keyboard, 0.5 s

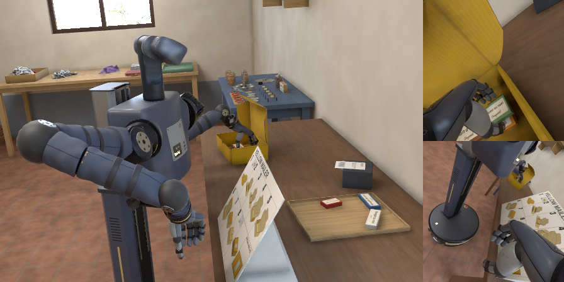R -111 602 985, 0 100 0, 15 0 99, 42, tips 15 18 124, 21 75 126, 4 75 125, -12 75 121, -28 78 109. L 126 690 1975, 0 100 0, -97 0 -24, 54, tips 15 -12 124, 21 -81 126, 4 -82 125, -12 -82 122, -28 -84 109. Base. Camera 1517, -2 31 95, 100 6 0

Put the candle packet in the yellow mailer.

R> x1 L> a12 r60 s37 k1 e2 x1
